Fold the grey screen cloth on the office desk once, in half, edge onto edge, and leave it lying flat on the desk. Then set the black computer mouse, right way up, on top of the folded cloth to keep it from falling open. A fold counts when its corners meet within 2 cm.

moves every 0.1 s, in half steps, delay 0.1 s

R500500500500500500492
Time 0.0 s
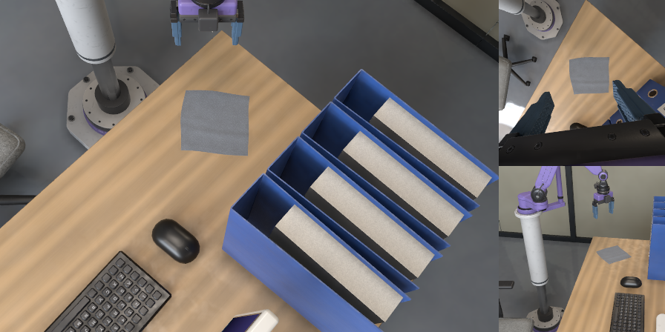C569 R498706392500600500600500507094e454605418

R506512495
R514532488500502500479
R524554481500504500500
R533570472500506500487
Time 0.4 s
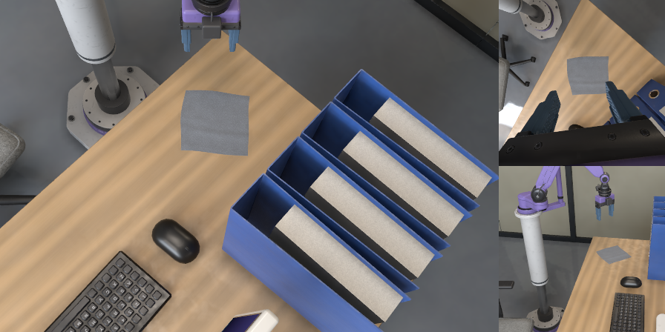C569 R500711390500600500600500506073e456607416

R537580470500506500500
R537582470498506499487
R538582468498506499500
R538580468498506499485
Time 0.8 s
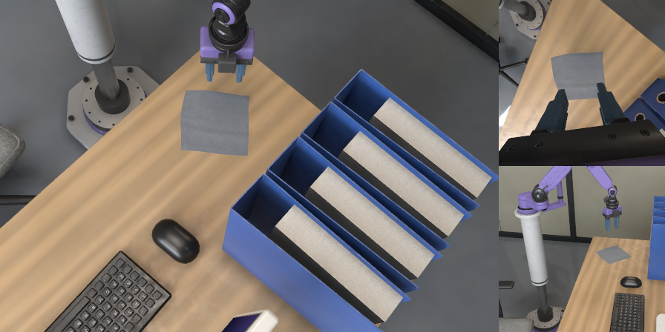C569 R508729384500600500600500501047e470619408

R537580470
R534580470500504500500
R531574475501506498500
R522566484
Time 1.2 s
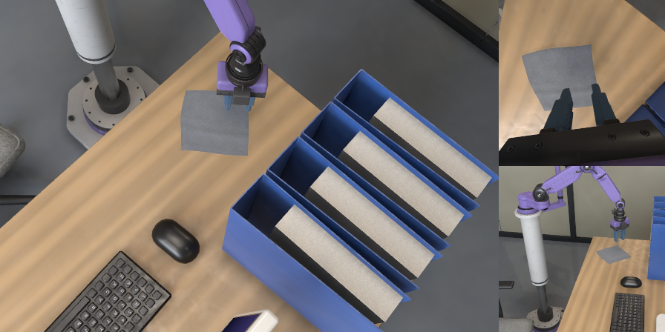C569 R516747377499600500600501497032e481634401

R513556489498500499500
R505546496498500499497
R501530498
hold
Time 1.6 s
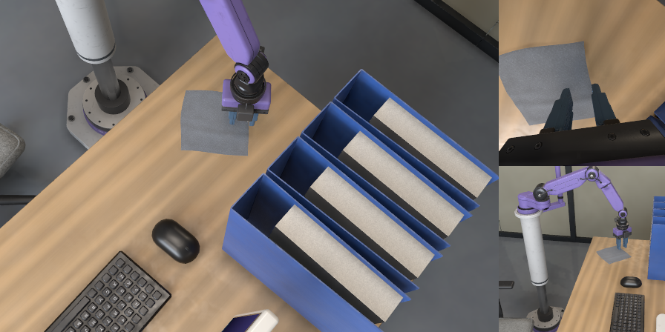C569 R519758376500600500600500496032e486646398

hold
hold
hold
R499502502
R499504502
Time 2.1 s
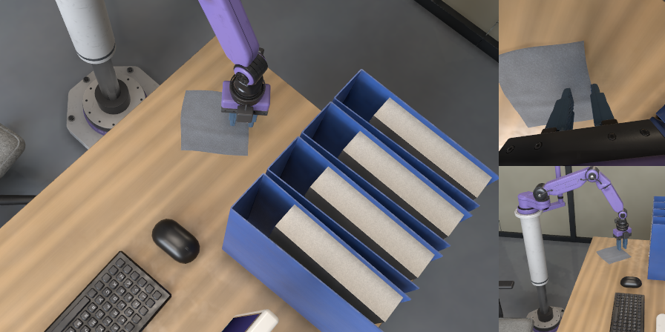C569 R519759376500600500600500496029e486647398

R497508500
R497510500
R497508500
R497508500499500502500
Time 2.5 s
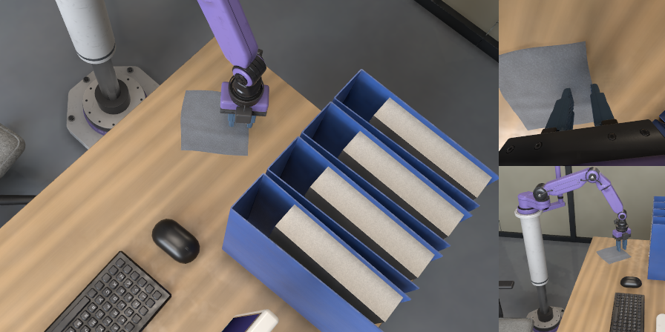C569 R518761376500600500600500496029e486648397

R497510500
R500510500
R500510500
R500508500
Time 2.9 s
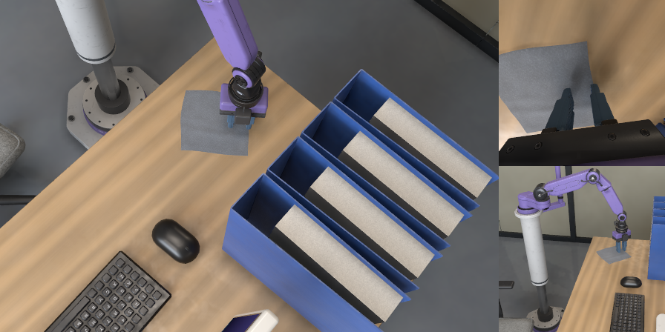C569 R518763376500600500600500496029e487649397

R498508499
R500510500
R500510500
R500500500
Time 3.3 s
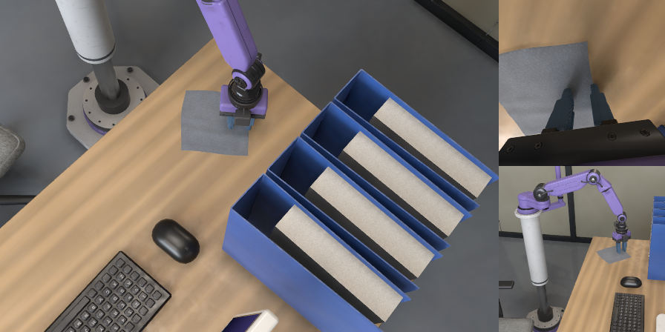C569 R518764376500600500600500496029e487650397

hold
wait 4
R499502502
R499504502
R499508502500500500490
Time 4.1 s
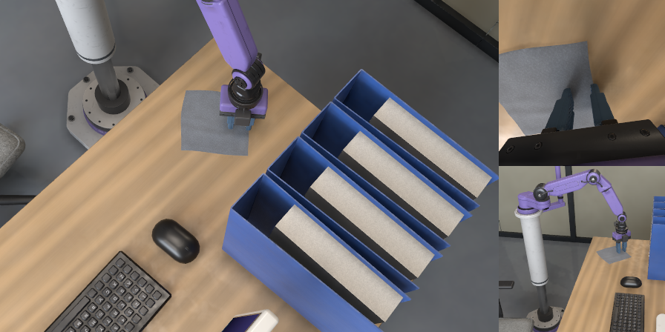C569 R518764376500600499600500496029e487650397

R499510502500500500490
R499510502502498501490
R497508500502498501490
R497508500500500500490
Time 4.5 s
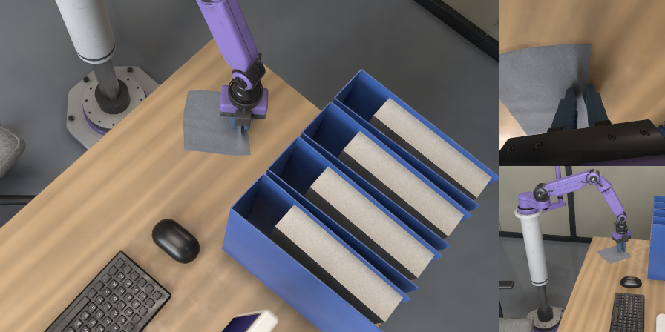C569 R518764376500600500600500497010e487651397

R496508502500502500495
R496506502500500503495
R496506502500500503500
hold
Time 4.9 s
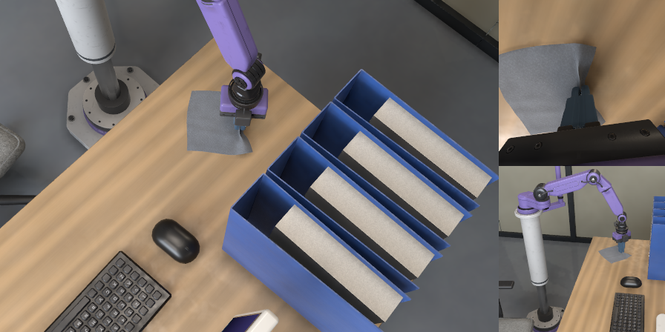C569 R518764376500600500600500497002e487651397

hold
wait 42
R494486501500500493500
R489468502500500483500
R490460500499500477500
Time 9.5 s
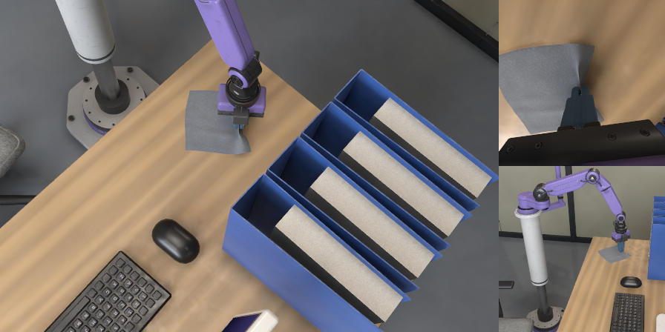C569 R517762376504600500600496496002e486649397

R489466502499500474500
R486474499500500473500
R484480498500500473500
R486484499499500474500
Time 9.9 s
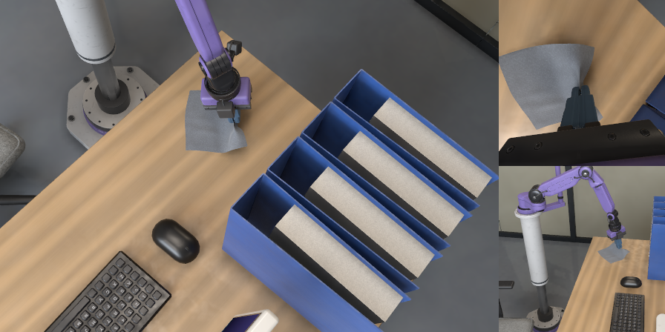C569 R514755376523597499597477496002e476641396

R484486501499500474500
R484486501499498474500e422518515
R484490501500498473500e427522516
R486494502500500473500e429528520
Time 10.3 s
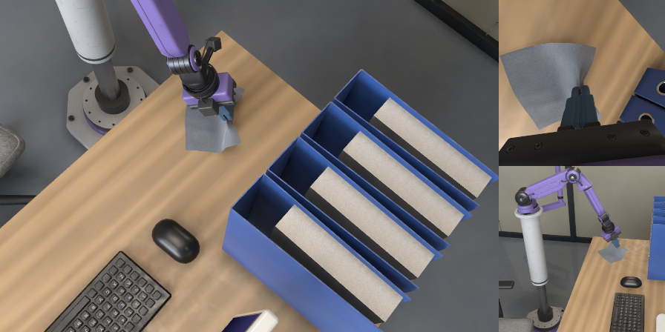C569 R511752376542591499591458497002e459643397

R484494501498500472500e432532522
R482496501498500469500e435536522
R479500502500500466500e441538516
R480504503499500464500e458532499
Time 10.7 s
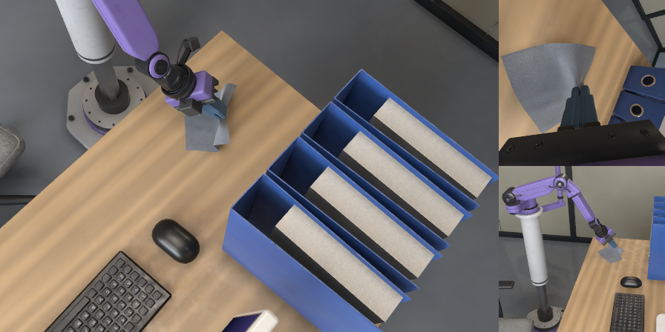C569 R507751376561579498579439497002e444649402

R482504501497500463500e475526484
R478508499498500466500e482530474
R477512498496500468500e481536471
R481512499497500473500e487536478
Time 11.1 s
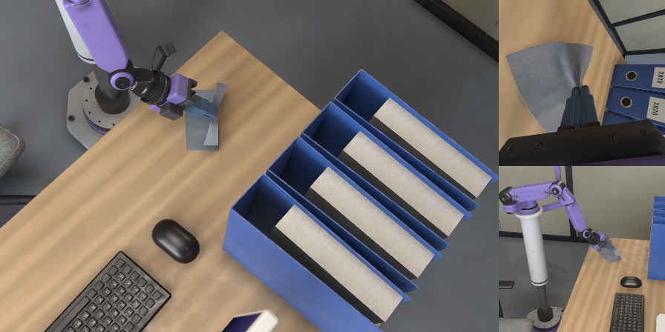C569 R502753377580560498560420497002e437656399

R488508499499500482540e489528485
R494504501500500490500
hold
hold
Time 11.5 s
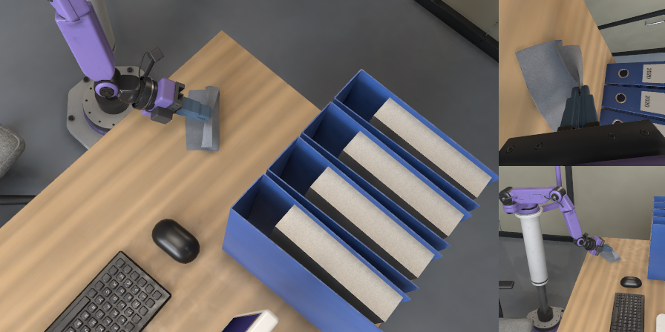C569 R500754376587550497550413498002e435662396

hold
hold
hold
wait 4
R477500501501500513500
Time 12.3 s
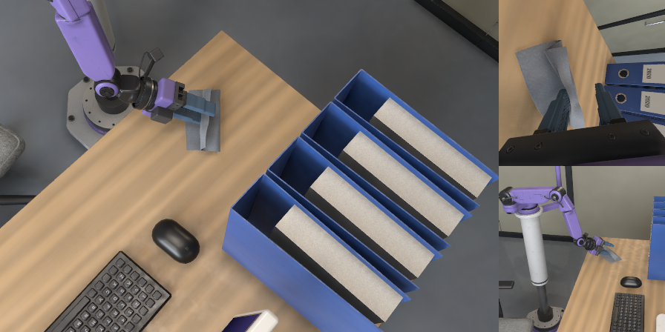C569 R500754377586550497550413498042e435662396

R453498500500498527500e495448486
R443494490498494536500e498430476
R447490478495488541507e500430473
R463486456489478539500e504442468
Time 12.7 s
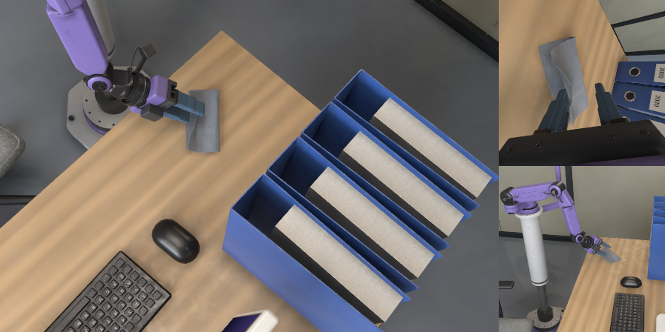C569 R492753376577564498564423500042e434653393

R483482435484468535512
R494484424482466531500
R496486420482468529500
R496490420483470527510
